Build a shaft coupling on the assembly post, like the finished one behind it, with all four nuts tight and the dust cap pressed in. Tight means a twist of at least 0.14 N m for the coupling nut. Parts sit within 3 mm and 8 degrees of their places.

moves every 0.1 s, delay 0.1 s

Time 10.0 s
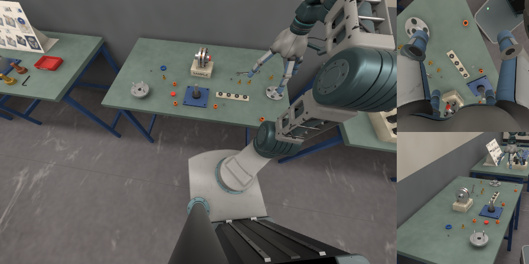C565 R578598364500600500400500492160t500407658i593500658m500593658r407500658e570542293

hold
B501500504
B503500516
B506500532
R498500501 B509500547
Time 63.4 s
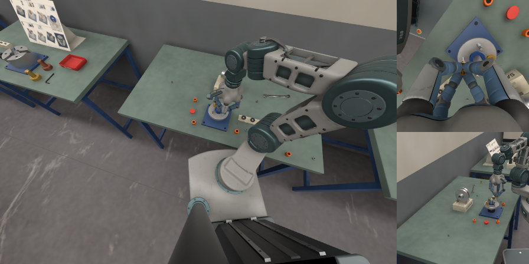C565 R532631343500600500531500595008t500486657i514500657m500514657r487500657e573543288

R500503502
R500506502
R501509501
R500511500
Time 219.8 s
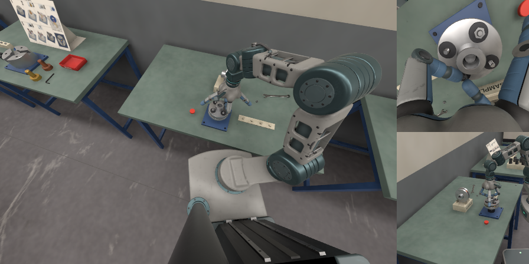C565 R537643356500600500484500599008t500486628i624500638m500513629r376500639e566548297

R500498500500441500500t500501499m500503503e501499500
R500505500500440500500m500499498
R500509500500448500500m500497496
R499508500500489500500
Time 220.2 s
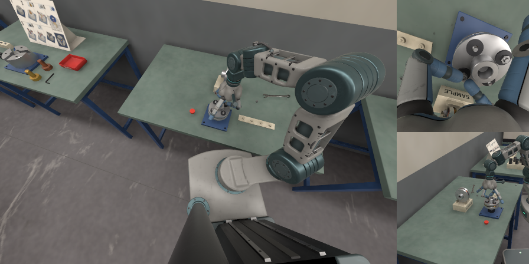C565 R537644356500600500421499561009t500487628i624500638m500515631r376500639e566548297

R500506500500533499500m500498497
R500505500500556499500
R500504500499561500500e498505498
R500502500500562501500t500499502m500498499
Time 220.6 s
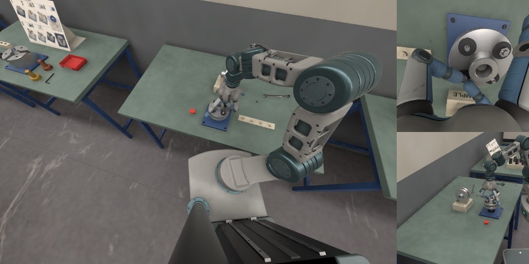C565 R537645356500600500465500593008t500487626i624500638m500514627r376500639e566549298

R500499500500553500500t500500501i500500501m500498499
R500495500500512500500t500501500i497500503m500497498r502500502
R500492500500468500500t500502499i495500505r504500503
R500493499500446500500i493500506m500497498r505500504
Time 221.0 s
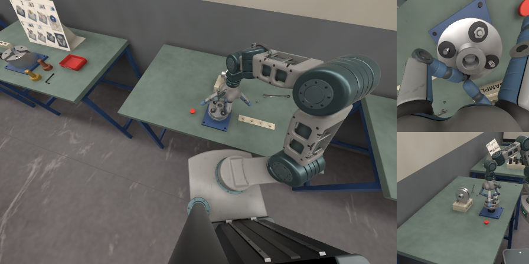C565 R537644356500600500494500600006t500487627i623500639m500513626r377500639e566549297

R500498500500441500500t500499501i502500498m500501502r498500498
R500505500500440500500e499501502
R500509500500448500500m500502502e497504504
R500508500500489499500
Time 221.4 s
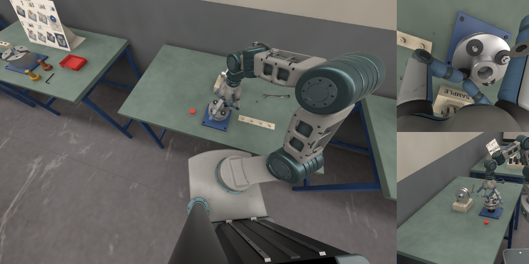C565 R536644356499600500416499555005t500487627i623500639m500512625r377500639e566548298

R500507500500533499500i501500499
R500506500500556500500m500502504
R500505499499561500500m500503506
R500503500499561500500m500504507
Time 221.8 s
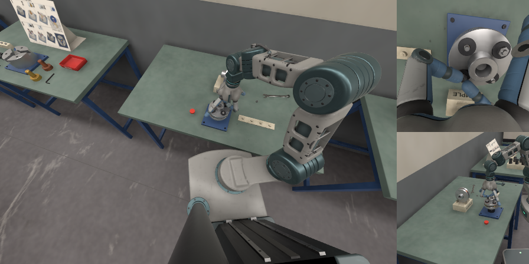C565 R536645356500600501455499589005t500487627i624500638m500511623r376500638e566548298

R500501500500553500500t500500501m500505508e499503497
R501496500500513500500m500506509
R501493500500469500500m500506509
R500495501499445500500m500505507
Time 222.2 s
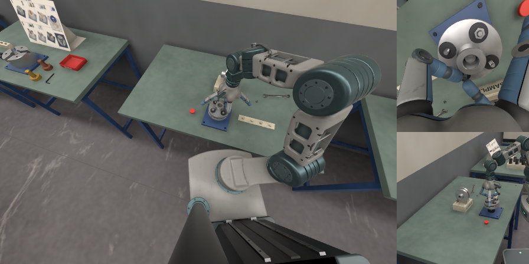C565 R537644356500600500495500600007t500487628i624500638m500513628r376500638e566549298

R500498500500440500500m500502502
R500504499500440500500m500498497e499501501
R500509500500448500500m500497496
R500509500500489500500m500498496
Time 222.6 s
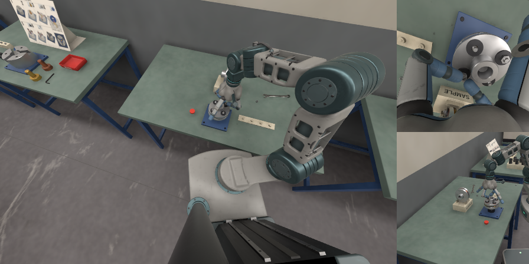C565 R536645356500600500416500554008t500487628i624500638m500514630r376500638e566548298

R500506500500533499500m500498498
R500504499500556499500m500499499
R500503500500561500500
R501501500500562500500e499504497
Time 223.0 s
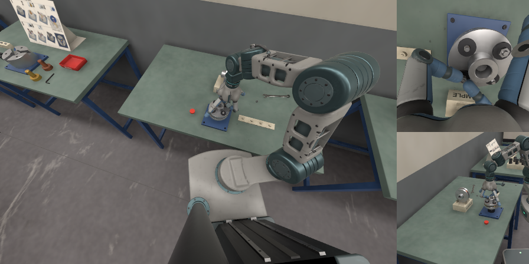C565 R536646356500600500464500593008t500487627i624500638m500513627r376500638e566548299

R501499500500558500500
R500499499500537500500m500499501
R500500500500514501500
Rm500498500
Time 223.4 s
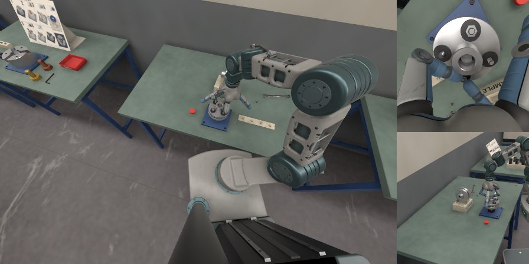C565 R536645356500600500518500598008t500486628i624500638m500514627r376500638e565549298

hold
R500500500500496500500t500501499
R500496499500476500500
R500492499500454500500
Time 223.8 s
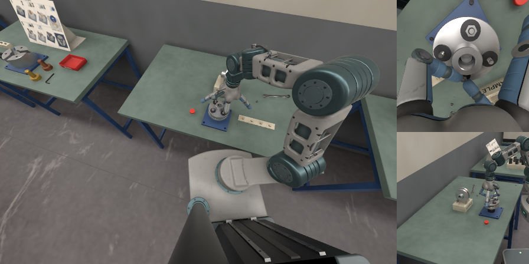C565 R536645356500600500512500599008t500486628i624500638m500513628r376500638e566549297

R500493500500442500500
R500497500500440499500
R500505500500440499500m500500499e498501502
R499509501500449500500m500501500e497503503
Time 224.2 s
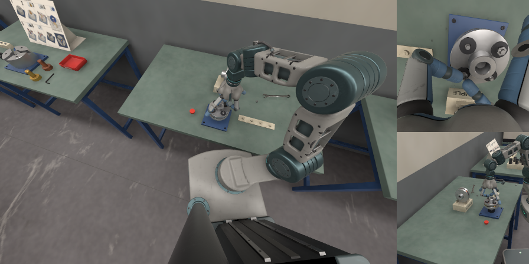C565 R537644356500600500427500568006t500487627i624500638m500512627r376500638e566548298

R500509500500489500500e498503503
R500507500500533500500e498503501
R500506499500556499500m500503505
R500504499500561500500t500499501m500504506
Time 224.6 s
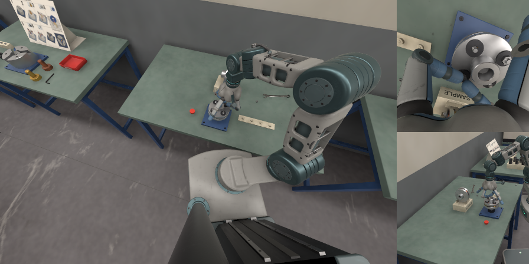C565 R536645356500600500436499577004t500488626i624500638m500510623r376500638e566549298

R500503500499562500500t500499502m500504507
R500501500499554500500m500505508
R501496500500512500500m500506509
R501493500500468500500m500507509e502499496
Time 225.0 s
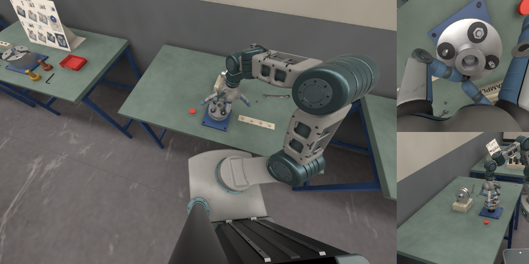C565 R536645356500600500507500600005t500487628i624500638m500511624r376500638e566549298

R500494500500445500500m500506507e501500498
R499498500500440500500t500501499m500501501
R500504500500440500500m500498497
R500509501500449500500m500497496
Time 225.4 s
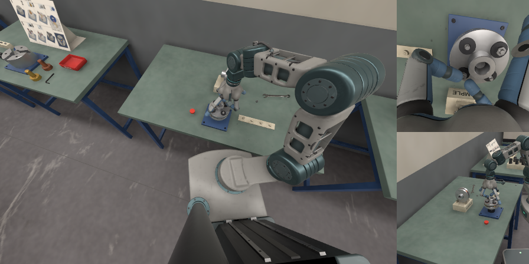C565 R537643356500600500427500568010t500487628i624500638m500516631r376500638e567548297

R500509500500489500500
R500506500500533499500m500498498
R500504500500556499500t500499501e497504499
R500503500500561500500m500498499e498504498
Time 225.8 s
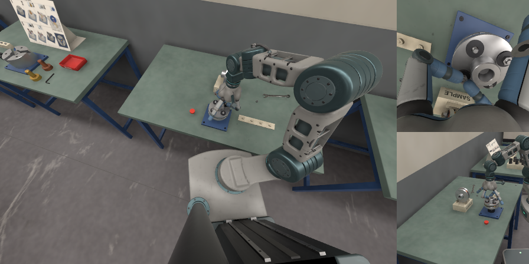C565 R536645356500600500436500577008t500488626i624500638m500514628r376500638e566548299

R500501499500562500500
R500499500500553500500t500500502
R500495500500512500500t500500502m500498499
R500491499500468501500m500498499
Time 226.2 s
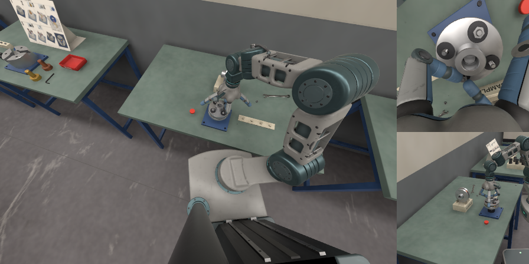C565 R536645356501600500507500600008t500487628i624500638m500514628r376500638e566549298

R500493500499445501500e502499498
R500498500500441500500t500500499m500500501
R500505500500440500500m500501501
R500509501500448500500
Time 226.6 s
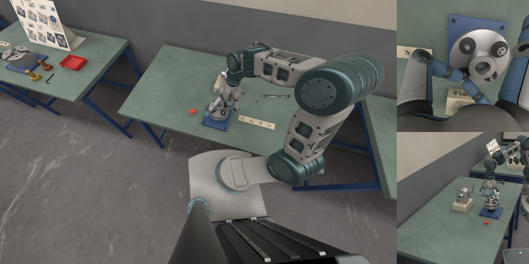C565 R536643356500600500435500576006t500487628i624500638m500512627r376500638e566548297

R500509500500489499500
R500507499500533499500
R500506499500556500500e497506499
R500505499500561500500m500503505
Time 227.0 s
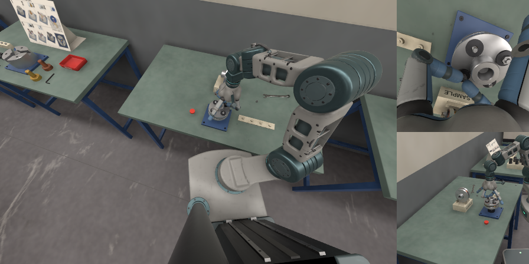C565 R536645356500600500445500583005t500487627i624500638m500511623r376500638e566548298

R500503499500562500500m500504506
R500501500499553500500m500504507
R501496500499513500500m500505508
R501493500500468500500m500506509
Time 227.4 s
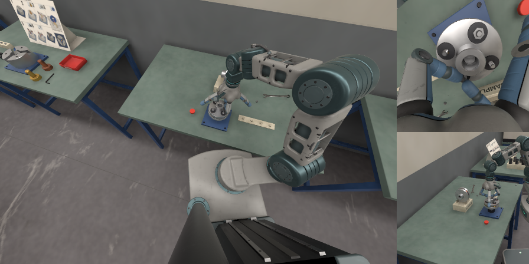C565 R536644356500600500502500600006t500487627i624500638m500512626r376500638e566549298

R500494500500445500500
R500498500500441500500m500503503e500500500
R500505500500440500500m500499498
R500509500500448500500m500497496
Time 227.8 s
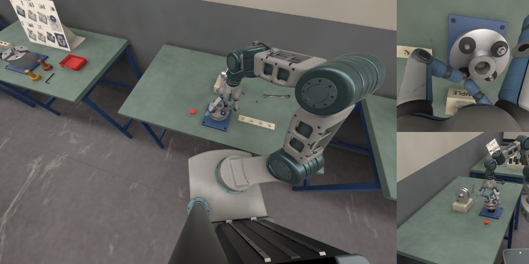C565 R537643356500600500435500576010t500487627i624500638m500516632r376500638e567548297

R499509501500489500500
R500506500500533499500m500498497
R500504499500556499500
R500504500500561500500m500498499e498505498
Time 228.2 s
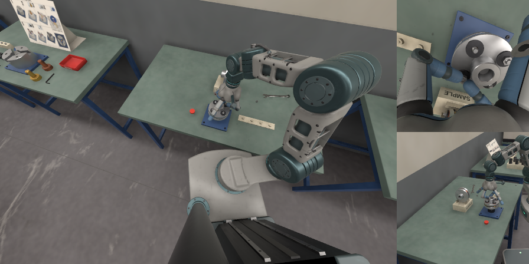C565 R536646356500600500436500577008t500487627i624500638m500514628r376500638e566548299

R501501500500562500500e499505496
R501497500500554500500
R500493500500512500500t500501500
R500490500500467501500t500502500m500497499
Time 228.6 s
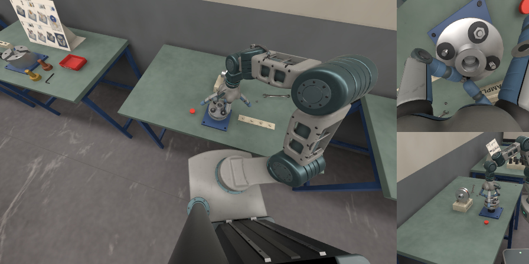C565 R537645356501600500508500600009t500486628i624500638m500514628r376500638e566549298

R500492500500445501500m500498499
R500498501500441500500m500501500
R500506500500440499500t500500499m500501500
R500509500500448500500e498502503
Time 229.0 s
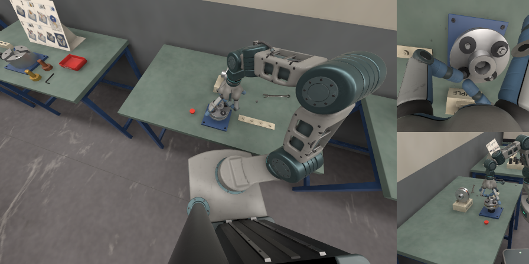C565 R536644356500600500427500569006t500488628i624500638m500513627r376500638e567547298

R500509500500489500500t500499500e497504501
R500507500500533500500e497504501
R500506500500556499500t500497504m500500501e498502500
R500506500500561500500t500497505e498504500
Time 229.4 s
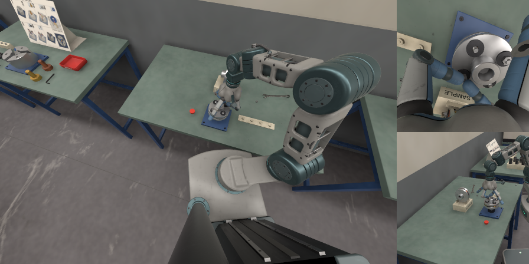C565 R537645356500600501445500583005t500489624i624500638m500513626r376500638e566549298

R500504500499562500500t500496506e498505501
R500502500499553500500t500496507m500501502
R500498500500512500500
R500494500500468500500t500495507
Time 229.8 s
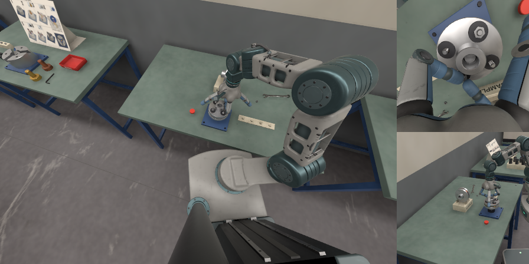C565 R537644356500600500502500600006t500488627i624500638m500513628r376500638e566549297

R500495499500446500500
R499498500500441500500t500500499
R500504500500440500500t500502497m500500499
R500509500500448500500e498503503
